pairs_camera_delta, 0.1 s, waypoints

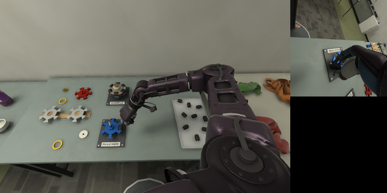R -72 119 617, 3 47 88, -79 55 -27, 18, tips 12 24 104, 21 54 106, 5 55 105, -8 36 47, -18 35 43. Base. Head -31 50. Camera 689, 0 -64 -77

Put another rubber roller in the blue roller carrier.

position x=-80 y=+12 z=-8 rotation rx=+5.7 ry=-3.6 rz=-8.3 grip=-14 thumb thumb_x=+2 thumb_y=+14 thumb_z=-4 index index_x=-2 index_y=-8 index_z=-3 middle middle_x=+0 middle_y=-6 middle_z=-3 ring ring_x=+0 ring_y=-1 ring_z=+1 little little_x=+1 little_y=-1 little_z=+0 | base forward=+0 left=+0 turn_left=+0.1 | head pan=+0.3 tilt=+0.0
